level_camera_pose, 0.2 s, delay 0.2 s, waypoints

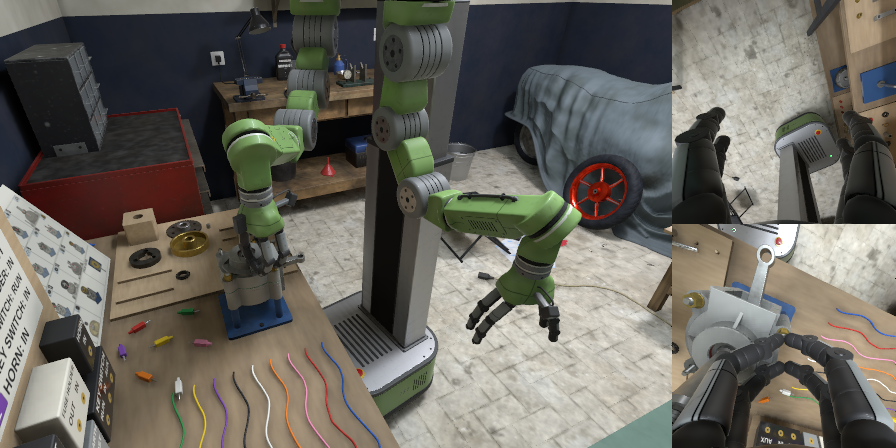R -146 481 626, 1 100 0, 74 0 -68, 0, tips 19 -7 145, 18 8 146, -18 7 145, -18 -6 145. L 340 575 536, 0 100 0, -100 0 -3, 126, tips 18 74 147, 18 -74 147, -18 -74 147, -18 74 147. Base. Camera 645, 0 52 85, 100 1 0
R463620406501600500574500432000t500500500i500500500m500500500r500500500 L585644384500600500400500497126t500500500i500500500m500500500r500500500 B500500500

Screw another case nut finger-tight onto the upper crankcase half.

R463621406501600500573500432017t500490502i500509501m500509501r500491501
